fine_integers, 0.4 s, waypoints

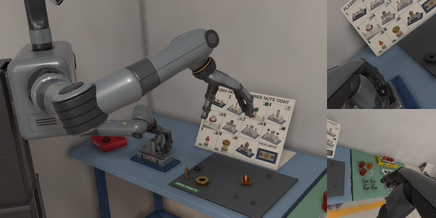R 543 -270 440, 0 0 -100, 100 0 0, 96, tips 17 -13 122, 29 106 123, 6 107 125, -18 107 121. L 439 292 66, 0 -1 -100, -75 -67 1, 19, tips 16 -29 123, 25 -65 125, 6 -64 124, -13 -41 58. Camera 230 -1270 853, 13 93 -35, 98 -16 -7
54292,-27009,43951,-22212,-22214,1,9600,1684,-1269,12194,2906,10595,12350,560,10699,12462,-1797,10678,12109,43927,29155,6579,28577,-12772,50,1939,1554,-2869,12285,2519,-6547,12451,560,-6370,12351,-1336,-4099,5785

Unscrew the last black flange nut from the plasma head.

54328,-26964,43942,-22289,-22130,1,9600,1682,-1267,12194,2905,10594,12350,560,10697,12462,-1797,10676,12109,43978,29223,6600,29570,-10520,11,541,2099,-6362,10790,2323,-4683,11754,560,-5068,11731,-1325,-4119,5776
